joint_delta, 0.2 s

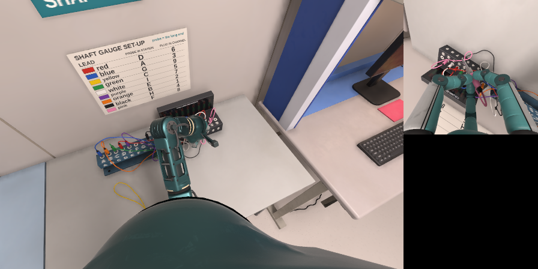R joints -4 15 114 -51 -97 -111, 519 -80 1061, 35 -17 -92, -14 96 -23, 5, tips 0 -5 146, 12 7 151, -12 7 151. Torso joints 806. Base. Camera 100 -14 1689, 55 -11 -83, -20 -98 0

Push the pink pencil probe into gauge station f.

R466499567558427516495t500501500i486492491m513492492
